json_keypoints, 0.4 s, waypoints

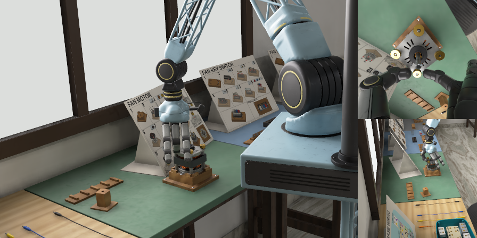R 566 -246 919, 0 0 -100, -47 88 0, 25, tips 0 -26 157, 30 121 160, 0 23 160, -30 120 160. Base. Camera -184 1257 1524, 42 -86 -29, -90 -42 -6
{"arm": {"points": [565.9, -245.8, 1038.9, 576.7, -265.6, 918.9, 555.6, -226.0, 918.9], "thumb": [0.0, -25.6, 157.5], "index": [30.3, 121.1, 160.1], "middle": [0.0, 22.6, 159.8], "ring": [-30.3, 120.4, 160.3]}, "base": [0.0, 0.0, 0.000]}

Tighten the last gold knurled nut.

{"arm": {"points": [566.1, -245.2, 1039.0, 585.0, -257.9, 919.1, 547.6, -232.6, 919.0], "thumb": [0.0, -26.1, 157.7], "index": [30.3, 124.7, 156.9], "middle": [0.0, 22.8, 159.6], "ring": [-30.3, 124.4, 156.8]}, "base": [0.1, 0.0, 0.000]}
